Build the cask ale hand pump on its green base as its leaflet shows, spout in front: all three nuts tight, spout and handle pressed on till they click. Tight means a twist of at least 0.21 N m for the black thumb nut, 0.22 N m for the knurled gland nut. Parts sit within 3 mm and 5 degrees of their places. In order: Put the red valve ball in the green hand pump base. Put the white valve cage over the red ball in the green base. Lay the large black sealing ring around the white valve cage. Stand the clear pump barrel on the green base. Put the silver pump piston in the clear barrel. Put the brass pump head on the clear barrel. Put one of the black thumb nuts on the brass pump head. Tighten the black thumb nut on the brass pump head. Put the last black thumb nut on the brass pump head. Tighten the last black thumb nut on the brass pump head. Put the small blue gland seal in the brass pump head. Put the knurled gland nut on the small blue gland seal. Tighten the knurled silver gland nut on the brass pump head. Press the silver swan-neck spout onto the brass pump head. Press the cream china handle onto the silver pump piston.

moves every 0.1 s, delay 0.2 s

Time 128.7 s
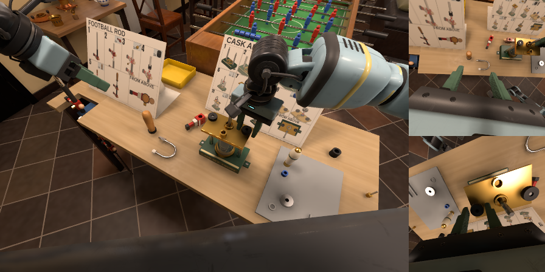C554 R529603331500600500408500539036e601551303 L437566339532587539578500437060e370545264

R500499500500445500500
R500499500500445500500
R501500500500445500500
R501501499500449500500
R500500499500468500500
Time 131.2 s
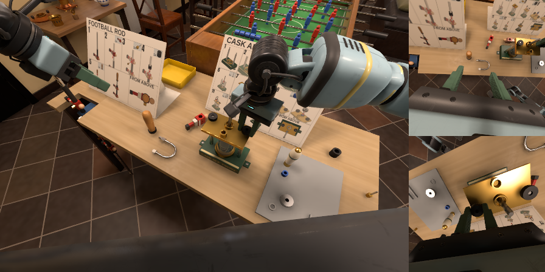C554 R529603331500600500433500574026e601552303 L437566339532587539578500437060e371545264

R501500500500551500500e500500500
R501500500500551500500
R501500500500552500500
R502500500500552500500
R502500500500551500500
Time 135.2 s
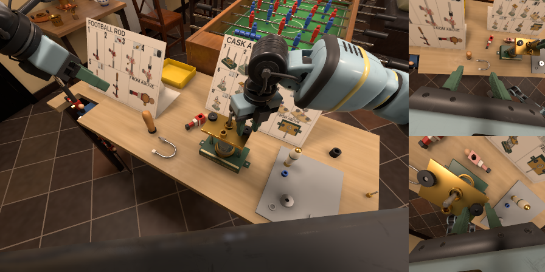C554 R529603330500600500582500557036e601555302 L437566339532587539578500437060e370545264

R500500501500448500500e501494501
R500500500500448500500
R500500500500449500500
R500500500499449500500
R500500500499449500500
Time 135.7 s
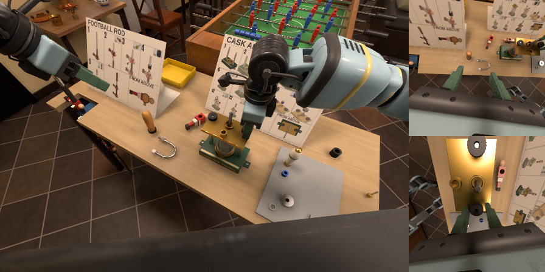C554 R529603330500600501500499600036e601552302 L437566338532587539578500437060e370545264

R499500500500448500500
R500500500500449500500e501495500
R500500500500448500500
R501500500500449500500
R501501500500449500500
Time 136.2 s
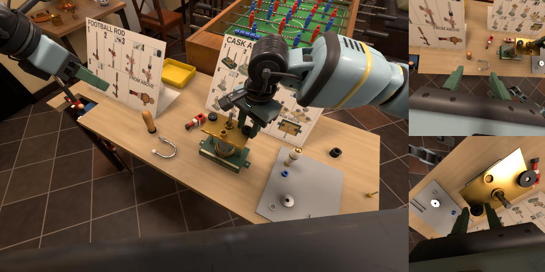C554 R529603331500600500418500557036e601551303 L437566339532587539578500437060e370545264

R500500500500448500500
R500500500500448500500
R499500500500448500500
R500500500500449500500e499494501
R500500500500449500500
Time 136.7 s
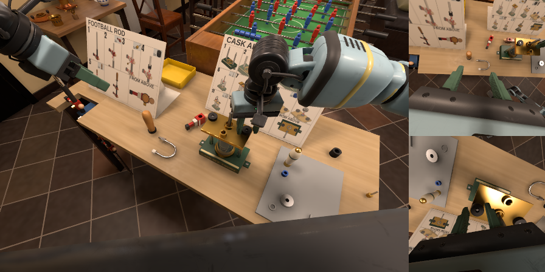C554 R529603331500600500406500465036e601550303 L437566339532587539578500437060e370545264

R500499500500453500500
R500500500500470500500
R500500500500489500500
hold
hold
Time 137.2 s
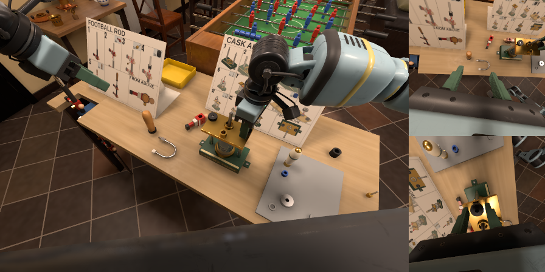C554 R529603331500600500447500415036e601549303 L437566339532587539578500437060e370545264

R500500500500501500482
hold
hold
hold
R500500500500503500500
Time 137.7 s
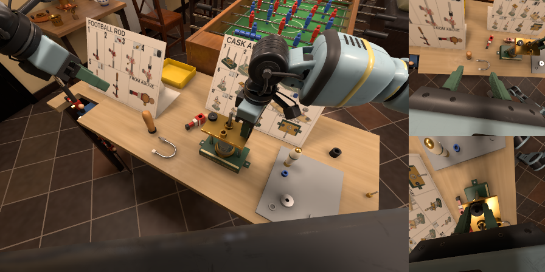C554 R529603331500600500446500416027e601549303 L437566339532587539578500437060e370545264

R500500500500521500500
R500500500500541500490
R500500500500550500500
R500500500500551500500
R500500500500551500500e500500500
